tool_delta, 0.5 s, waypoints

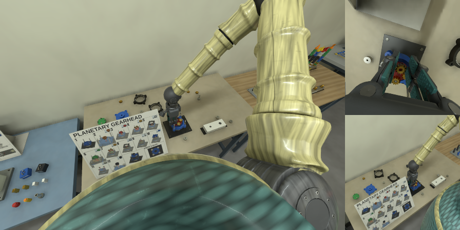R -2 695 470, 0 100 0, -35 0 94, 26. Base. Head -21 53. Camera 788, 0 80 60, 100 0 0

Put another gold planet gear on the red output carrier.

R501499510500500500476
